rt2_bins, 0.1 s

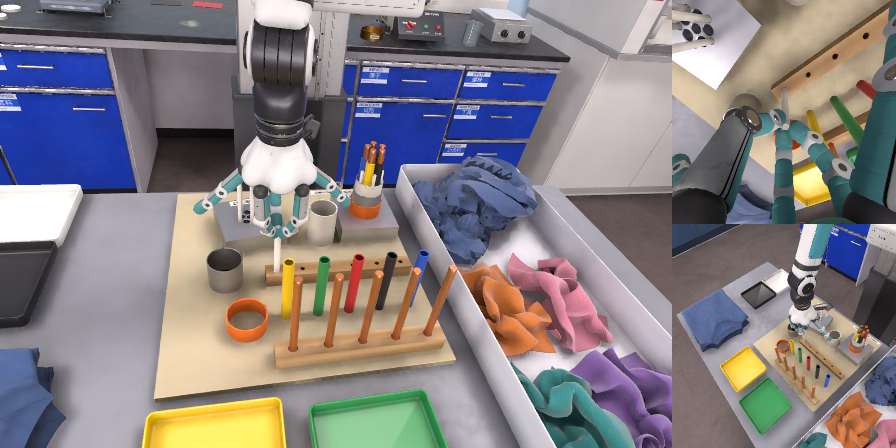R 503 -95 131, 0 0 -100, 100 0 0, 6, tips 0 -10 147, 111 -36 131, 7 9 147, -6 8 147, -110 -36 132. Camera 995 -156 548, -74 23 -63, 21 97 11

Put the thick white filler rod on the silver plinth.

0 128 128 128 128 128 128 255 128 128 128 127 128 129 128 128 128 128 128 128 130 128 129
